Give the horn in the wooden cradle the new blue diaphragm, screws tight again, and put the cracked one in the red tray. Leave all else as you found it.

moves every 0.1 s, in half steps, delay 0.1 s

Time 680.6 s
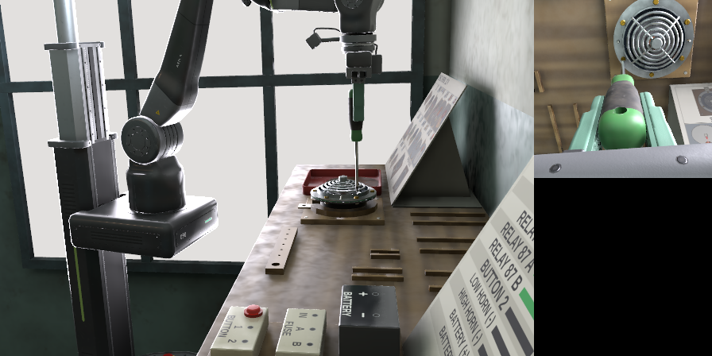C513 R543542545500600500495500600031e470463598

R497496505500392500500
R495498504500392500500
R495498504500392500500
R495496504500390500500
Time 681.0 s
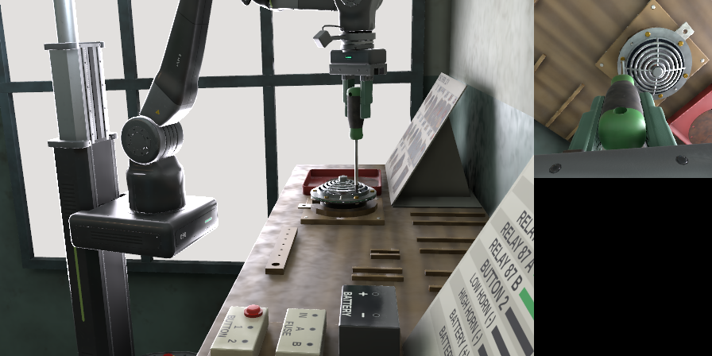C513 R543541545500600500423500564031e469463598

R495496504500390500500
R493496503500392500500
R494496501500392500500
R493496500500392500500
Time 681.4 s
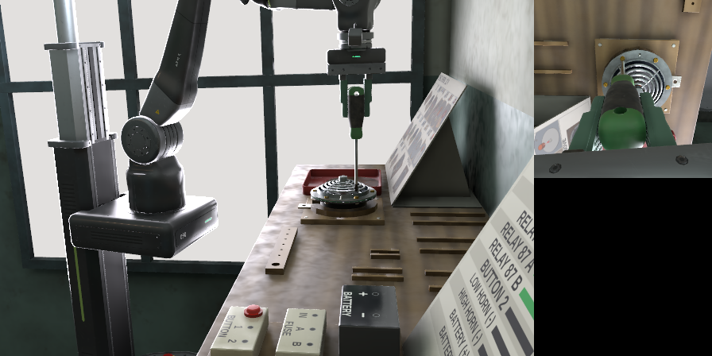C513 R542541546500600500401500486031e468462599

R494496498500392500500
R494496498500392500500
R496496499500392500500
R496496499500392500500
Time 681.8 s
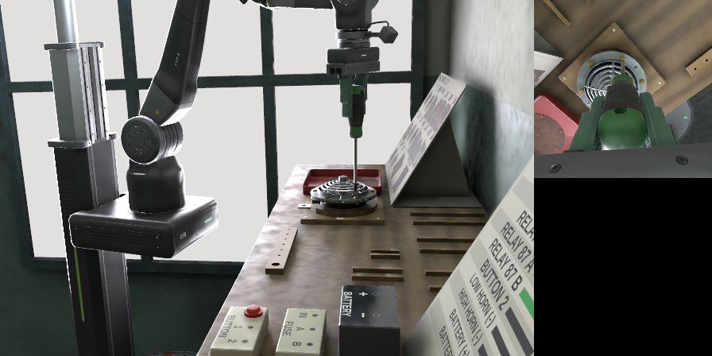C513 R541541545500600500444500417031e468462599

R497496498498390499500
R499496497498390499500
R501496498500392500500
R503496499500392500500
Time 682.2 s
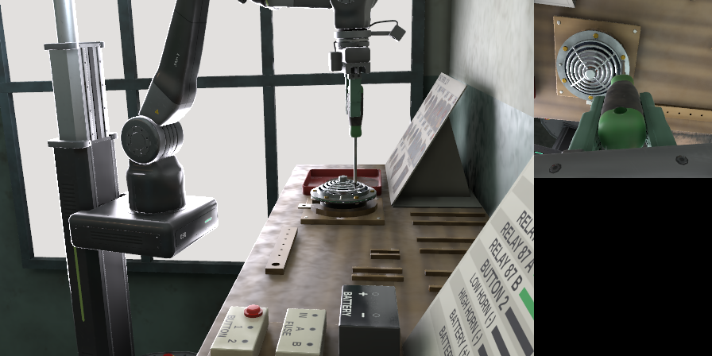C513 R541540545500600500524500403031e468462598

R504496501498392499500
R503496502498392499500
R501498503500398500500
R499498502500436500500
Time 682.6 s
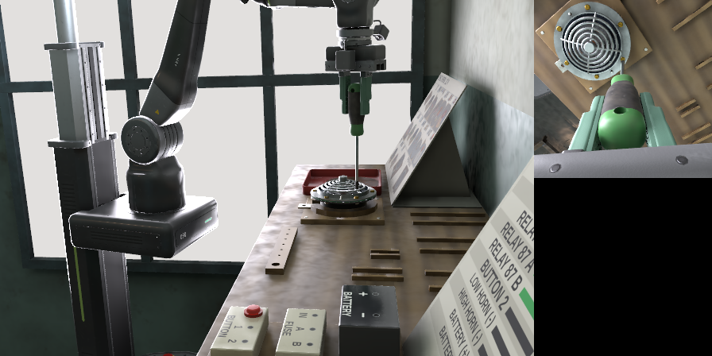C513 R542540545501600500588499452031e468462598

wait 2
R499498502500500500500
hold
R499500502
R497506501
